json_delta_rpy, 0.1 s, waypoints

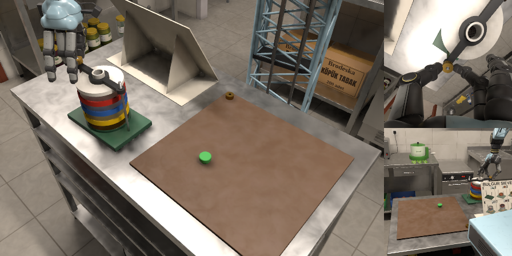R 814 -342 204, 0 0 -100, 91 42 0, 22, tips 0 -24 175, 30 95 177, 0 21 177, -30 96 176. Base. Camera 1326 393 718, -60 -40 -69, -55 84 -1

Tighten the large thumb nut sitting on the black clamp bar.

{"arm": {"position": {"x": 0.1, "y": 0.1, "z": 0.3}, "rotation": {"roll": 0.0, "pitch": 0.1, "yaw": -21.1}, "grip": 0.05, "thumb": {"thumb_x": 0.0, "thumb_y": 8.6, "thumb_z": -2.6}, "index": {"index_x": 0.0, "index_y": -0.4, "index_z": 0.2}, "middle": {"middle_x": 0.0, "middle_y": -12.0, "middle_z": -4.3}, "ring": {"ring_x": 0.0, "ring_y": -0.3, "ring_z": 0.1}}, "base": {"forward": 0.4, "left": 0.0, "turn_left": 0.0}}
